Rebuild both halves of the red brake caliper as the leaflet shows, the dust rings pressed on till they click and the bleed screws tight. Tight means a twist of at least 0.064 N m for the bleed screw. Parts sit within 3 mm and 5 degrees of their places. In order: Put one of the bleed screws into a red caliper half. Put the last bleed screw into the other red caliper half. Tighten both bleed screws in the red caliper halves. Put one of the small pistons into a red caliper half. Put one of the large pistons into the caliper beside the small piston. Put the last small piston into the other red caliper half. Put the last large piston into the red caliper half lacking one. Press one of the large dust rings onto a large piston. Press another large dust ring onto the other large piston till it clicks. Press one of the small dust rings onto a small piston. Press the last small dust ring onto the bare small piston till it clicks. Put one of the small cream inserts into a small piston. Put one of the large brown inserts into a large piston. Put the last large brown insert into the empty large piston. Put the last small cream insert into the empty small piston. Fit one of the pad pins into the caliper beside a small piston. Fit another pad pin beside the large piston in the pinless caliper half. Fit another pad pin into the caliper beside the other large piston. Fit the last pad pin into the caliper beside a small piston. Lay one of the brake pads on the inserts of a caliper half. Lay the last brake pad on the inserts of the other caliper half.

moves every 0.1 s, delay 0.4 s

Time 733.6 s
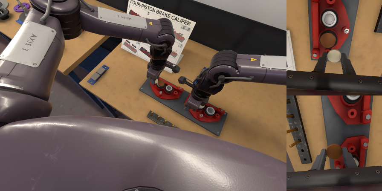C565 R557643304500600500555501584039e616540274 L517642340500600500445500416033e451543324

R530505496 L510503495
R519504496 L503502498
R511502498
R504501499
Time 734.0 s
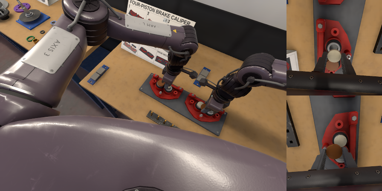C565 R577642301499600500555501584039e626540256 L534643334500600500445500416033e466546322

R501500499
hold
hold
hold
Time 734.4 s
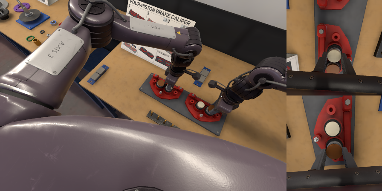C565 R587643299500600500555500584039e629542248 L538643333500600500445500416033e469547321

hold
R497499499 L497499499
R496498500 L496499500
hold
hold
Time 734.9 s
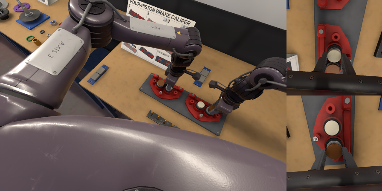C565 R588644299500600500555500584039e629543247 L538643332500600500445500416033e470547321

hold
R499502499 L499502498
R499505499 L499505498
R499506499 L499506499
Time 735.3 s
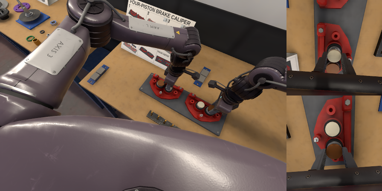C565 R587643300500600500555500584039e629542248 L537643333500600500445500416033e469547321

R499505499 L499505500
R499505499 L499505499
R499505499 L499505499
R499503499 L498504499
